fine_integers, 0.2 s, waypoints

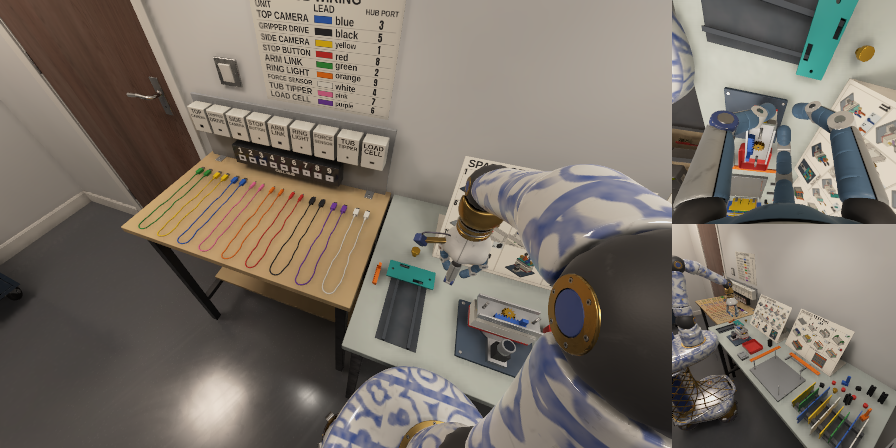R 412 34 948, 3 -9 -100, 95 -30 6, 24, tips 0 -20 147, 17 10 147, -18 10 147. Base. Camera 14 177 1478, 63 22 -75, 33 -94 0
41187,3379,94781,24607,18089,-382,2384,0,-1966,14672,1705,975,14656,-1771,1024,14713,0,0,0

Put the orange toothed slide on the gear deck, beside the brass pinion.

42566,8308,93933,23973,19447,-178,2350,0,-1968,14668,1716,975,14652,-1773,1037,14709,2,7,0
